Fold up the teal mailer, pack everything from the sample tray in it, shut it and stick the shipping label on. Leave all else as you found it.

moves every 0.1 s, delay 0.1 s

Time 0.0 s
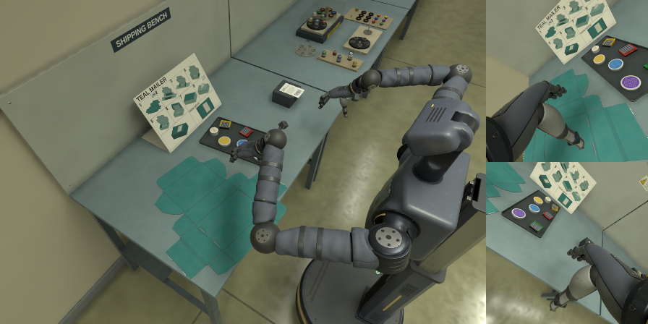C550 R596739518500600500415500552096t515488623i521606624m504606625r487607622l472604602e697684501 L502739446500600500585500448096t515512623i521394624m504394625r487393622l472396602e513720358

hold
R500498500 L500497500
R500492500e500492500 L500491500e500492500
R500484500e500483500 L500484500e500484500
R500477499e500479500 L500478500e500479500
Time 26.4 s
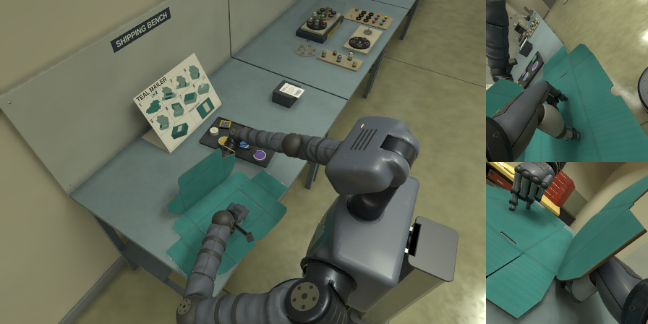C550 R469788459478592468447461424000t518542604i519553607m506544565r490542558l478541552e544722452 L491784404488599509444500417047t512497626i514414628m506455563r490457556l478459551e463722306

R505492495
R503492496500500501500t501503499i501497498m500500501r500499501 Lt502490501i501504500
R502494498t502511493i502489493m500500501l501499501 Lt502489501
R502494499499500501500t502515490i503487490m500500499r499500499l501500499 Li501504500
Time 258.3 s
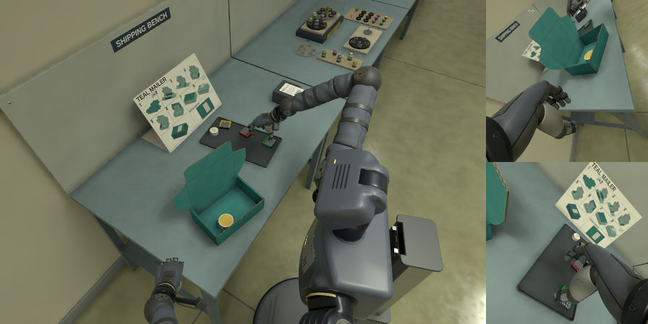C550 R514757503500600500412501547065t515507624i524587625m506587625r490540566l479539559e590661467 L443755340490598517497517401040t514481624i521426626m504426625r487425621l473423609e475667251

R477508556501515500500e476529520
R479515553501508500500e486547522
R485520544501504501500e491550518
R490523531
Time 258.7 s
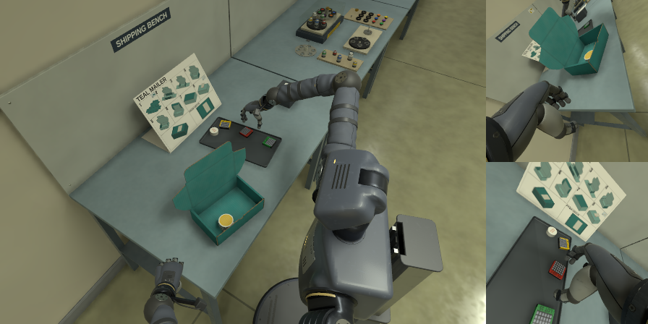C550 R505761527500600499422501562065t515507624i524587625m506587625r490540566l479539559e583678476 L443755340490598517497517401040t514481624i521426626m504426625r487425621l473423609e475667251

R495515515501500500500
hold
hold
hold
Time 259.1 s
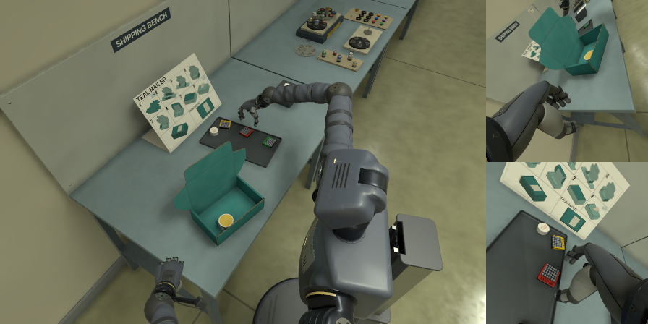C550 R503766533500600500422500563065t515507624i524587625m506587625r490540566l479539559e583685478 L443755340490598517497517401040t514481624i521426626m504426625r487425621l473423609e475667251

R496512499500501500500
R493524497
R494531497500501500500
R495530498
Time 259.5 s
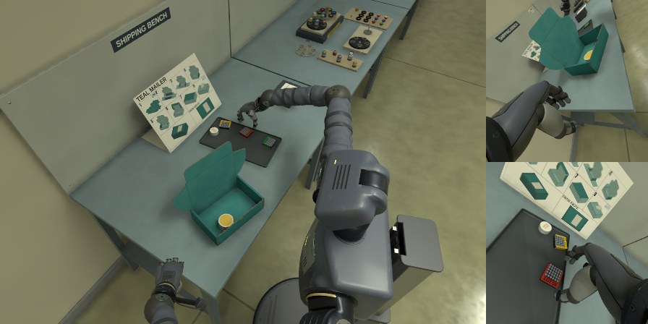C550 R501773532500600500423500564065t515507624i524587625m506587625r490540566l479539559e582693479 L443755340490598517497516401040t514481624i521426626m504426625r487425621l473423609e475667251

R498526498
R500519499
R500510499
hold
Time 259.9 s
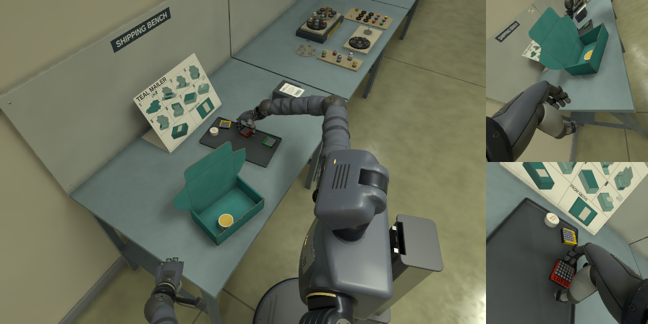C550 R500783531500600500423500564065t515507624i524587625m506587625r490540566l479539559e581702479 L443755340490598517497517401040t514481624i521426626m504426625r487425621l473423609e475667251

R500501500
R500501500t500505500i500495500m500496500
R500501500500501500500t500506500i500493500m500493500
Rt500511500i500495500m500495500r500500499
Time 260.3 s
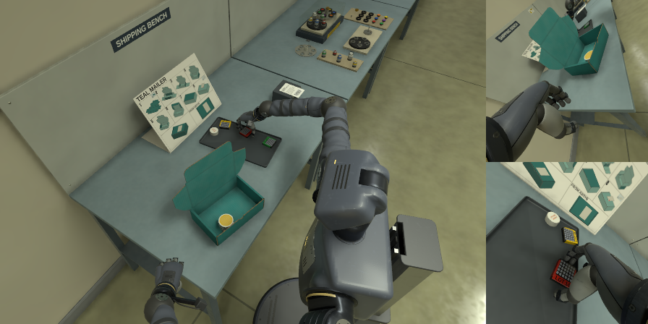C550 R500784532500600500423500564060t515509624i524584625m506585625r490540566l479539559e581702479 L443755340490598517497517401040t514481624i521426626m504426625r487425621l473423609e475667251

Rt501525496i499488499m500488498r500500497l500500498
Rt503540489i499481497m500482495
Rt503538488i498480496m500481495r500500497l501500497
R500499500t503535489i498479496m500480495r500500497
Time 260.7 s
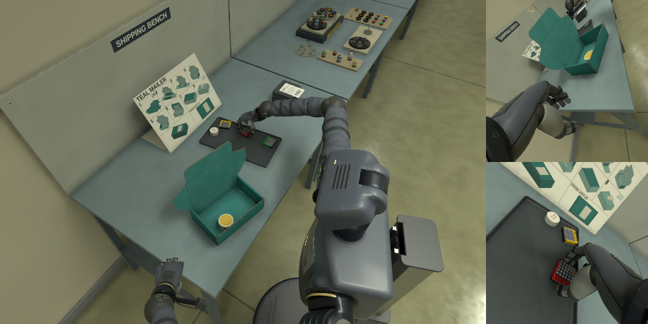C550 R500784532500600500424500565045t515519624i524579625m506579625r491540563l479539557e581702479 L443755340490598517497517401040t514481624i521426626m504426625r487425621l473423609e475667251

R500490500t503532490i498480496m499481495l501501497
R500478500t502527493i499484498m499485497r499500497
R500466500t501520496i500489499m500489498l500500498
R500462499t500512498i500493499m500494499r500501497l500500498
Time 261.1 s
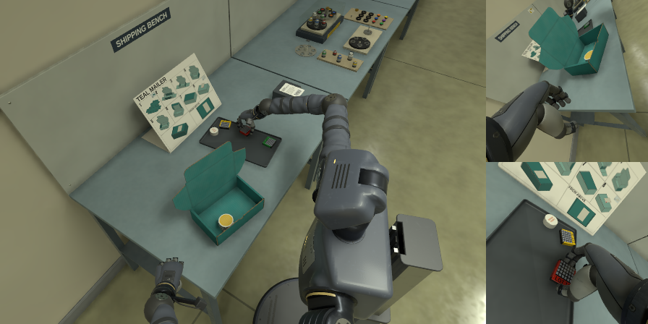C550 R500777532500600500424500565045t515518624i523578625m506578625r490540560l479540554e582693479 L443755340490598517497516401040t514481624i521426626m504426625r487425621l473423609e475667251

R500475499t500502500i500498500m500498500l500500498
Rt500501500i500499500m500499500r500501498l500501499
Rt500504500i500498500m500498500r499501501l500501501
Rt501510499i500496500m500496499
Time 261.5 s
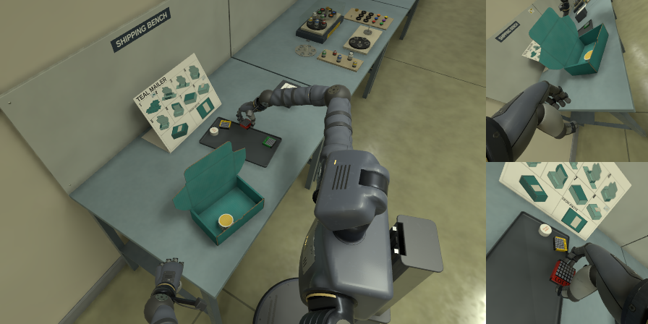C550 R500769531500600500424500565048t515515625i524578626m506579625r490541557l479540552e582688478 L443755339490598517497517401040t514481624i521426626m504426625r487425621l473423609e475667251

R500498498t501517497i499492499m500492498
R502488491t502523495i499489498m500489497r500501499l500501499
R504479482500499500500t502521495r500501498
R507475472500495500500t501520496i499489498r500501498l500501498
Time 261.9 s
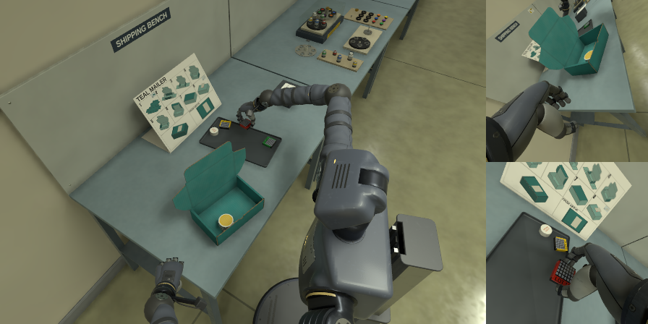C550 R501766529500600500424500564046t515517624i524578625m506578625r490542558l478541553e582680477 L443755340490598517497516401040t514481624i521426626m504426625r487425621l473423609e475667251

R510477464500490500500t501519497
R513484462500486500500t501518497i499490499r500500499
R514493463499484499500t501517497i499491499m499491498
R514498464499482499500t501516497i499492499m499492498
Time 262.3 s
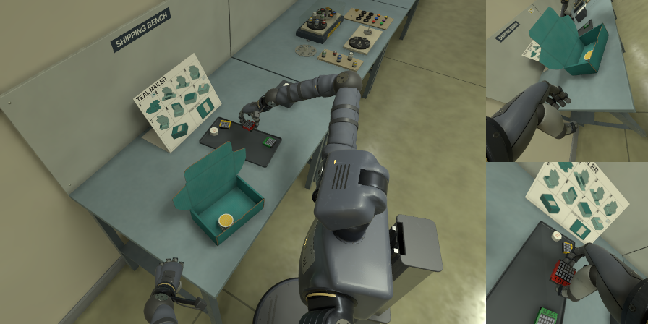C550 R505757514500600501414499551046t515517624i524577625m506578625r490543556l478542551e589668471 L443755339490598517497517401040t514481624i521426626m504426625r487425621l473423609e475667251

R515500464499481500500t501515498m500493499
R515501462499481500500i500493499
R515500461500481500500
R515500459500481500500
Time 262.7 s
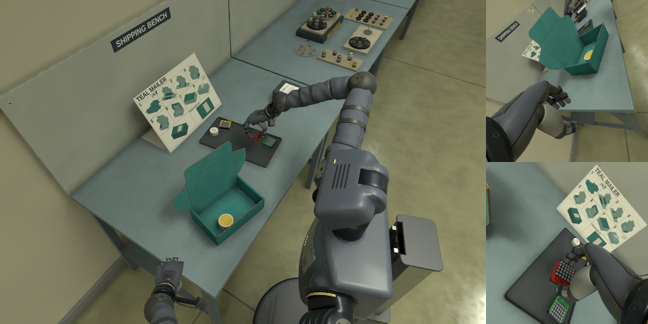C550 R512757497500600500403500526046t515516625i524577625m506578625r490543556l478542551e600668467 L443755340490598517496517401040t514481624i521426626m504426625r487425621l473423609e475667251

R515500458499482500500t501514497i499493499
R515500457499482500500
R514500455500481499500t501513498
R511500452500481499500t502516498i499492499e511499493
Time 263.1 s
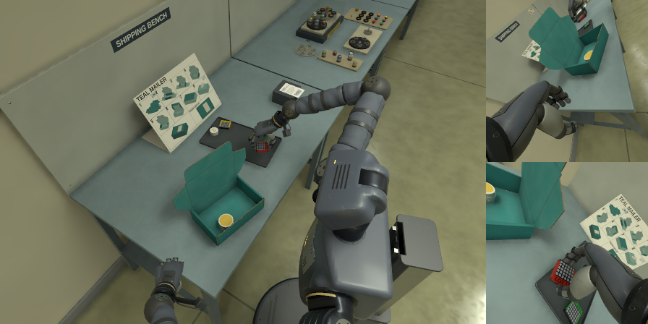C550 R518757479500600501400500498046t515516624i524577625m506578625r490543556l478542551e609669462 L443755340490598517497517401040t514481624i521426626m504426625r487425621l473423609e475667251

R506500451499482500500t502518497i499491499m499491498e506499496
R499500450499482500500
R492501451499482500500t501517497
R484501454499482500500m500492498
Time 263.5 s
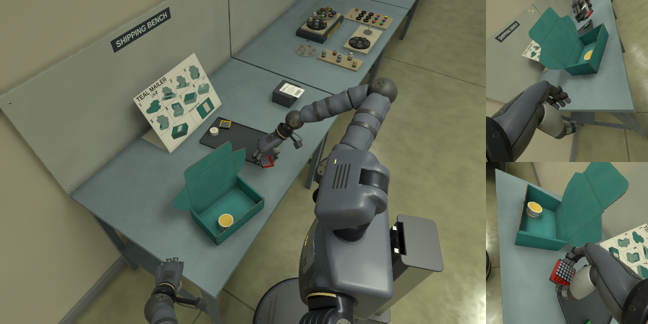C550 R520757457500600501404500471046t516516624i523577625m506577625r490543556l478542551e609669463 L443755339490598517497517401040t514481624i521426626m504426625r487425621l473423609e475667251

R477500458500482499500
R472500462500482499500t501516498i500492499
R468500466499483500500
R464500471499484501500
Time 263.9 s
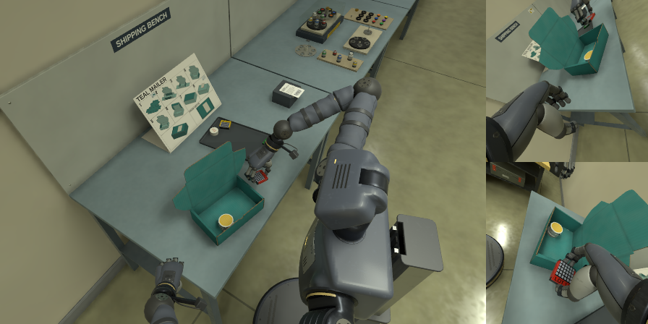C550 R509757439501600501416501446046t516516624i524577625m506577625r490543556l478542551e596680473 L443755340490598517497517401040t514481624i521426626m504426625r487425621l473423609e475667251

R461502475500486501500t500515497i499493499m500493498
R460511479500492500500t500514498
R461521484m500494499
R474534491t501515498m500493499
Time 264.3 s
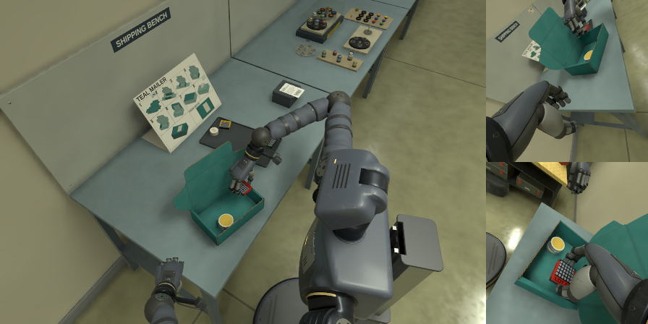C550 R491761429501600500426501433046t515516624i524577625m506577625r490543556l478542551e577705479 L443755340490598517497516401040t514481624i521426626m504426625r487425621l473423609e475667251

R489544496500500501500t501516497
R498542499
R501533500t501515498
R501523500
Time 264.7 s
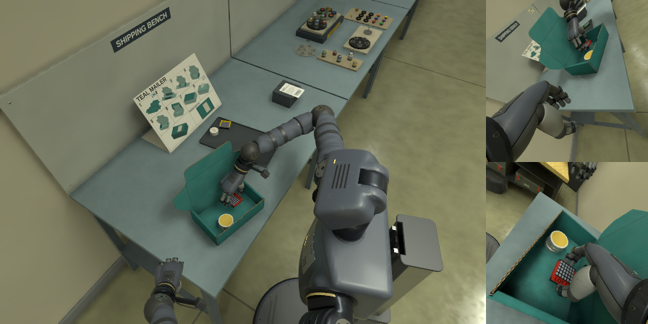C550 R486778427500600500426500433046t515517624i524578625m506578626r490543556l478542551e572714478 L443755340490598517497517401040t514481624i521426626m504426625r487425621l473423609e475667251

R500516500t500511499i500494500m500494499
R501508500t500504500i500498500m500498500
R501502499t500499500i500501500m500501500
Rt500499500i500503500m500503500
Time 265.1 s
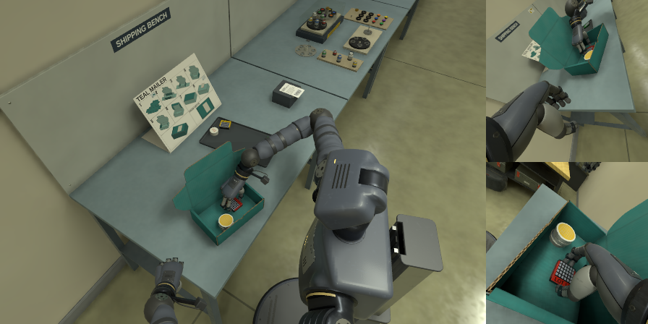C550 R486784427500600500426500433048t515515625i524578626m506578626r490543556l478542551e572716478 L443755340490598517497517401040t514481624i521426626m504426625r487425621l473423609e475667251

Rt500498500i500504500m500504500
Rt500496500i500504500m500505500
Rt500493500i500504500m500506500r500499502l501498502
Ri500504500m500506500r500498506l500499502
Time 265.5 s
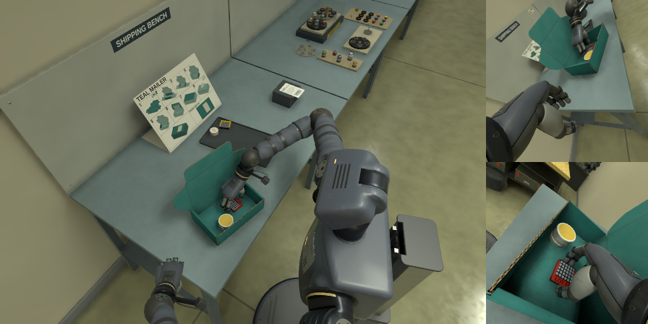C550 R486784427500600500426500433054t515513625i524582626m506582625r490543556l478542551e572716478 L443755340490598517497517401040t514481624i521426626m504426625r487425621l473423609e475667251

Rt500495499r500500505l500498505
Rm500503500r500499503l500500504
Rt500501500i500502499r500500502l501500502
Rr500500502l501500502
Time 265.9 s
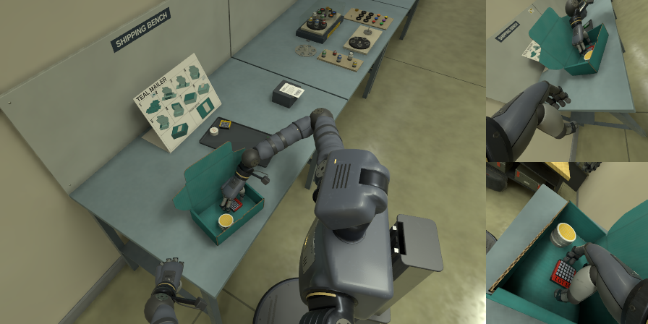C550 R487784427500600500426500433063t515507624i524584626m506586625r490541562l478540556e572716478 L443755340490598517497517401040t514481624i521426626m504426625r487425621l473423609e475667251

Rr500500502l500500502
Rt500501500i500500501r500500502
Ri500499501m500500501r500500502l500500501
R500498500t500499500i500501500m500503501
R500485500t500498500r500499501
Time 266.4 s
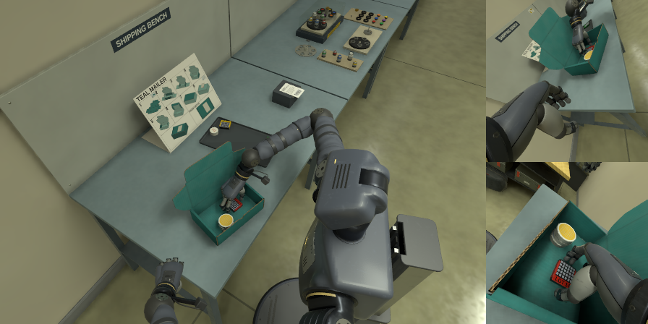C550 R487784427500600500426500433062t515509624i524585626m506586625r490541565l478540559e572715478 L443755340490598517497517401040t514481624i521426626m504426625r487425621l473423609e475667251

R499469500m500501500l501499501
R501455501i500501500
R505448502m500498499
R522456509500503500500
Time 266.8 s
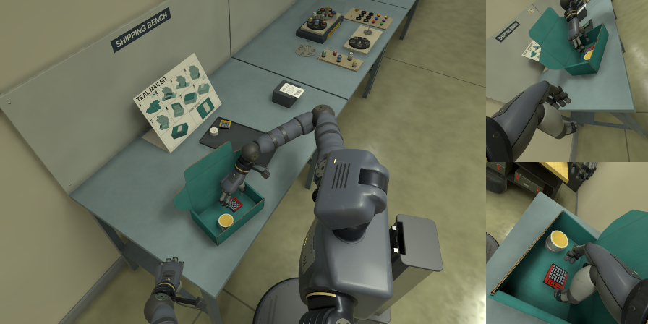C550 R487769428500600500426500433065t515507624i524587625m506588626r490540566l479539560e575708479 L443755340490598517497517401040t514481624i521426626m504426625r487425621l473423609e475667251

R540470518500508499500m500499500
R548484526500516499500e555425484
R549495531500522500500e552428472
R546499536499525500500e547440466
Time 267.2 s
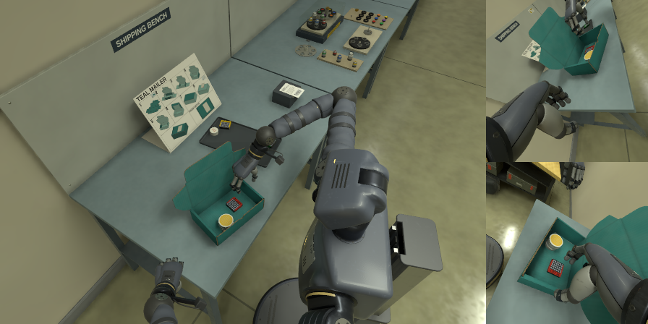C550 R504757436500600501415500447065t515507624i524587625m506587625r490540566l479539560e596678472 L443755340490598517496517401040t514481624i521426626m504426625r487425621l473423609e475667251

R543500540499525500500
R537500545500524500500
R532501549500524499500
R524500554500524499500
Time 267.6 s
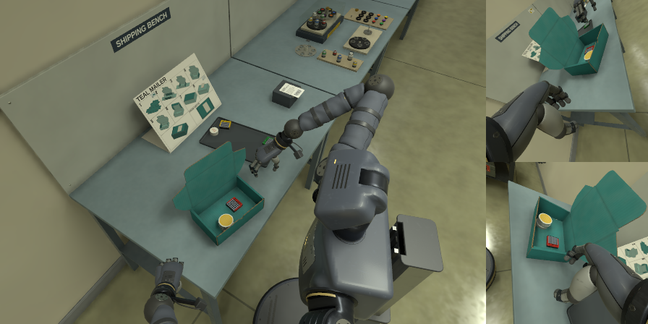C550 R522757454499600500402499482065t515507624i524587625m506587625r490540566l479539560e612664458 L443755339490598517497517401040t514481624i521426626m504426625r487425621l473423609e475667251

R516500557501524499500
R509500559501524499500
R506500559500525499500
R503500559500526500500
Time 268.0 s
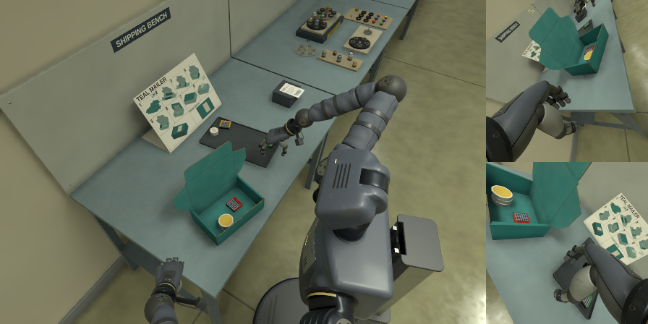C550 R529757480500600500402500519065t515507624i524587625m506587625r490540566l479539560e612661456 L443755340490598517497517401040t514481624i521426626m504426625r487425621l473423609e475667251

R502502559501525500500e465481510
R500508557501520500500e468494515
R498515553501514500500
R498521543501507500500
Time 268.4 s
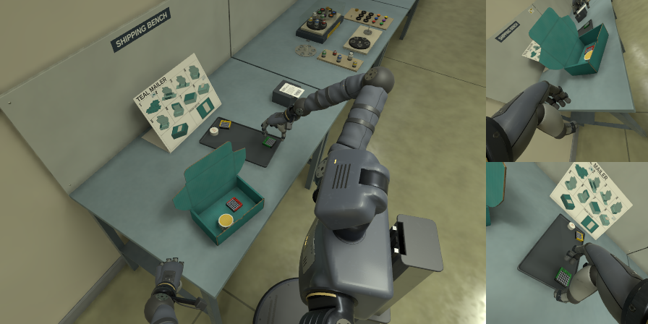C550 R530759505500600500414500551065t515507624i524587625m506587625r490540566l479539560e601660463 L443755339490598517497517401040t514481624i521426626m504426625r487425621l473423609e475667251

R499522531
R499514516
hold
hold
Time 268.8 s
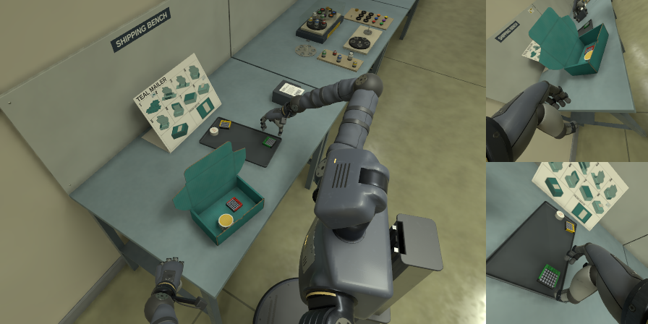C550 R530767516500600500416500554065t515507624i524587625m506587625r490540566l479539560e601669467 L443755340490598517496516401040t514481624i521426626m504426625r487425621l473423609e475667251

hold
R498504500500503500500t500497500i500502500m500503500
R497510501500506500500
R496512500500507500500
